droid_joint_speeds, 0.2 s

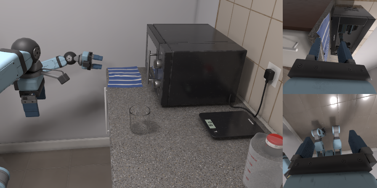R joints 103 33 -87 100 -78 98 -112, 573 -139 186, 0 0 -100, 0 -100 0, 94. L joints 28 42 -5 82 -120 27 63, 768 570 36, 98 -11 -14, 12 -17 98, 48. Torso joints 218. Camera 788 -878 617, 14 87 -48, 99 -14 3

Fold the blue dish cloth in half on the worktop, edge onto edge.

[0.00, 0.00, 0.00, 0.00, 0.00, 0.00, 0.00, 0.00, -0.21, -0.31, 0.33, -0.11, -0.06, -0.55, 0.18, 0.49, 0.000]
